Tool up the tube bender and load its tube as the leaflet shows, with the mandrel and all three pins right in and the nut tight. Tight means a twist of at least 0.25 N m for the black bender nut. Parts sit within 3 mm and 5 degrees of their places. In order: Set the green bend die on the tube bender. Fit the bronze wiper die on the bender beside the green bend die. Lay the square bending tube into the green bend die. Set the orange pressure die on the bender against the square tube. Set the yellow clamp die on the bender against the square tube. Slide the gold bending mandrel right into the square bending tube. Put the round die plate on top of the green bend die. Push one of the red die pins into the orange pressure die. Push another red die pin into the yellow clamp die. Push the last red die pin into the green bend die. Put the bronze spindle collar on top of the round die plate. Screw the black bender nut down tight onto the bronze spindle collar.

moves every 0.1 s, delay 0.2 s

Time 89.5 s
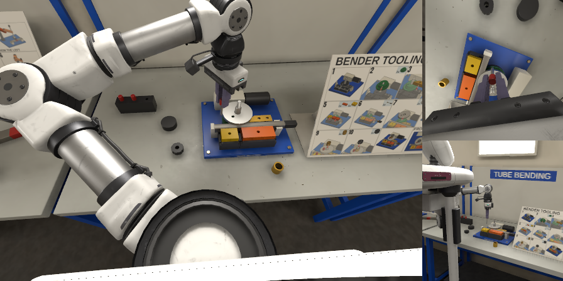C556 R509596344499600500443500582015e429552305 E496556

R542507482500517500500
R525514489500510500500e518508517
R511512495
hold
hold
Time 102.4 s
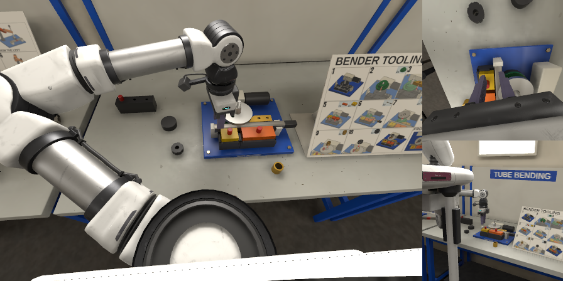C556 R500605336501600499476501597028e422549294 E496556

R444499524
R444499524
R443498523
R444498523
R444499524
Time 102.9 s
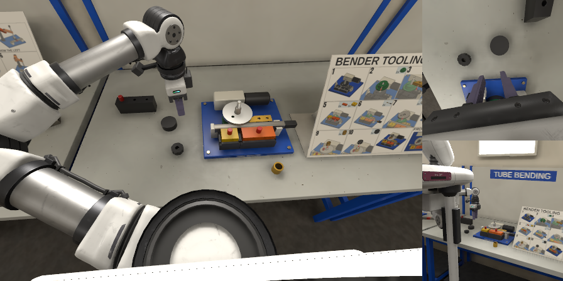C556 R470604349501600499476501597034e414555280 E496556

R444499524
R444498524
R444498524
R445499524
R446500523
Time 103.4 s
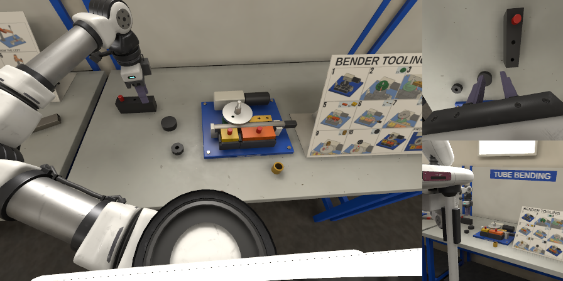C556 R441603361501600500476501597034e412558277 E496556

R451502521
R465509516
R480515510
R492511505
hold
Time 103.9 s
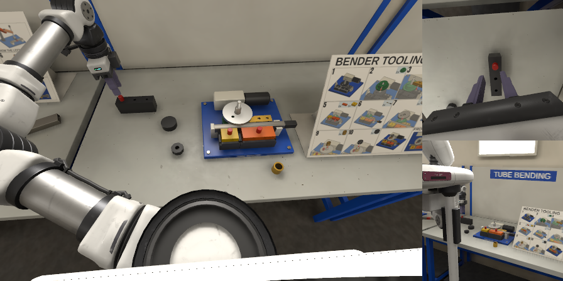C556 R417606371501600500476501597034e413560282 E496556

hold
hold
R500510501500499501500
R499520502
R499524501
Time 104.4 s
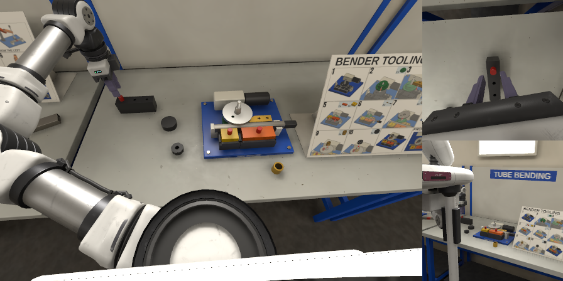C556 R416608372500600500476500597034e413561283 E496556

R500521501
R500513500
hold
hold
R500499500500500500466
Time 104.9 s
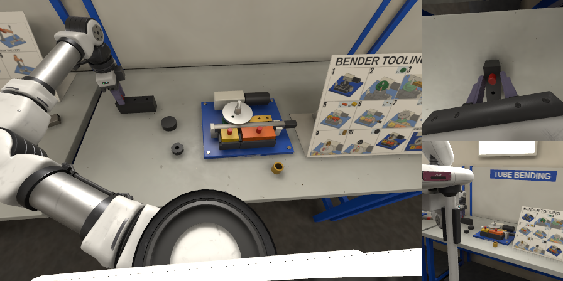C556 R415617372500600500475500597034e412566283 E496556

hold
hold
hold
hold
hold
hold
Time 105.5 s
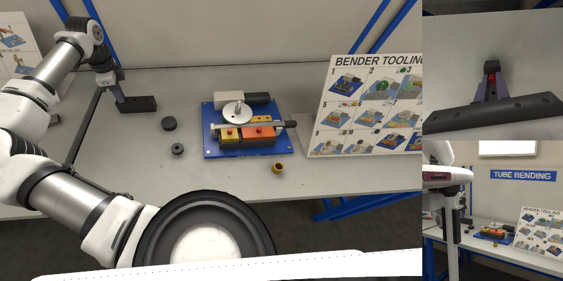C556 R415617372500600500476500597015e412566283 E496556

hold
R500490500
R500480500
R501474500
R501474500
R505474499
R513475497500499500500
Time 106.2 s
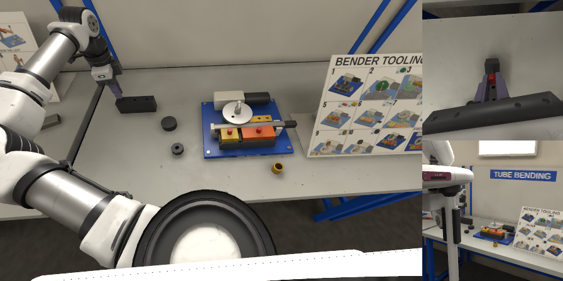C556 R416610372500600500476500597015e413562283 E496556

R532481492500496500500
R549489487500494500500
R560493485500493500500
R563494484500492500500
R565495484499491499500
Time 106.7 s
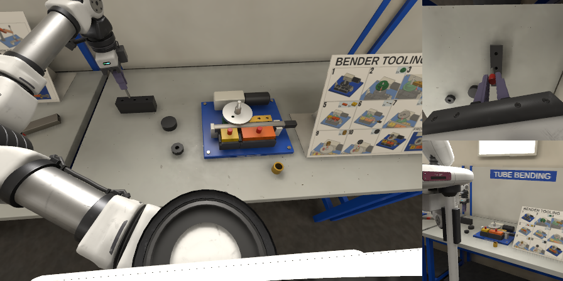C556 R428600369499600500471500596015e414556281 E496556

R565495484499492499500
R565495484500492499500
R565495484500492499500
R565495484500492499500
R565495484500492499500
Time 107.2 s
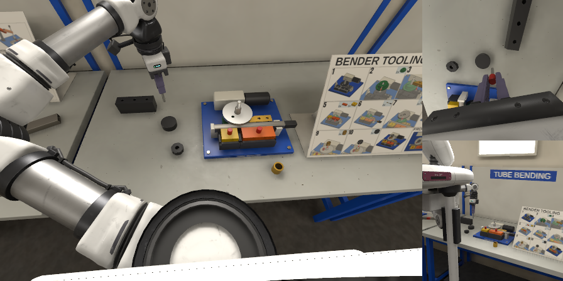C556 R461597361499600500457500590015e416551284 E496556

R565494484500492499500
R565494483500492499500
R564496484500492499500e524499534
R559498485500492499500e525505535
R544507489499494499500
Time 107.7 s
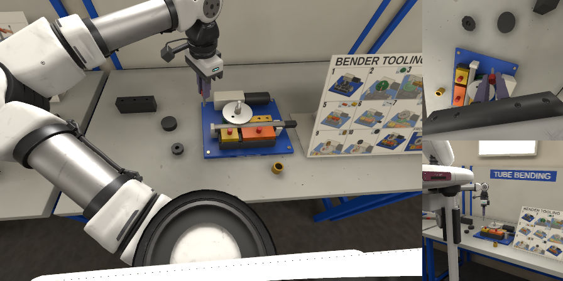C556 R495594352500600500444500583015e426542295 E496556

R527514493
R512511497500499499500
hold
hold
R499500500
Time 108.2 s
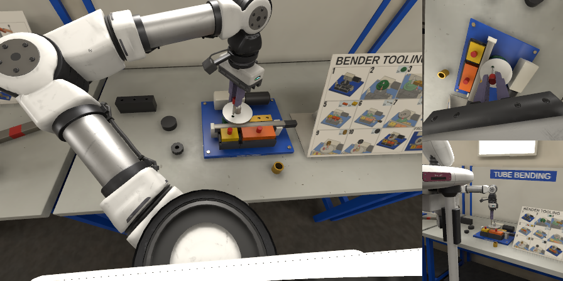C556 R515597347500600499437501578015e434543307 E496556

R499501500
R499504500
R499507500500500501500
R500508500
R500508501
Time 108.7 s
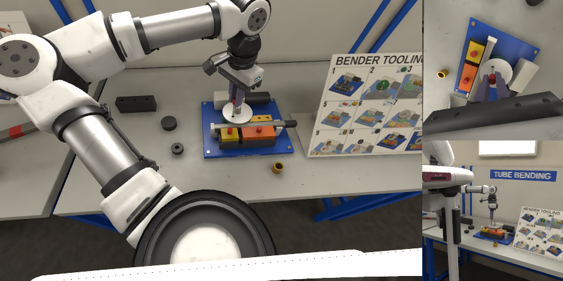C556 R515597347501600499437501577015e434544307 E496556

R500510500
R500512500
R500515500
R500517500
R500517500
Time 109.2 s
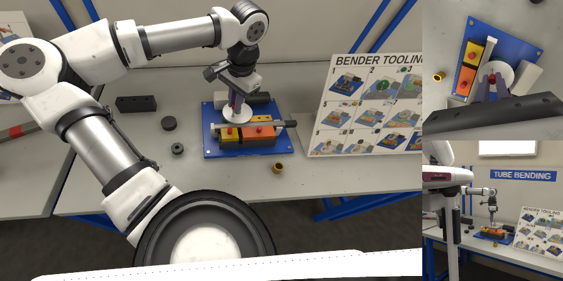C556 R515603347500600499437501577015e434546308 E496556

R500515500
R500512500
R500509500
hold
hold
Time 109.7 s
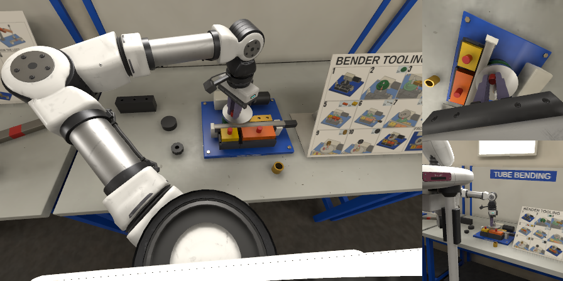C556 R515611347500600499437501578015e433549309 E496556

R500504500500500500511
hold
hold
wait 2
R500502500
R500500500
